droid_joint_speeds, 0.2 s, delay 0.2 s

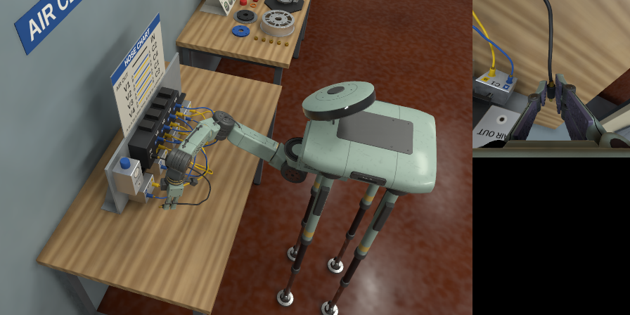R joints 6 109 -69 87 99 -105 55, 651 354 178, 18 10 -98, -50 87 0, 15. Torso joints 579. Base. Camera 216 1169 1528, 15 -63 -76, -96 -28 4

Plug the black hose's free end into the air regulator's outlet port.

[0.05, 0.10, -0.07, -0.24, 0.01, -0.07, 0.41, 1.00, -0.002, 0.000, 0.000, 0.00]
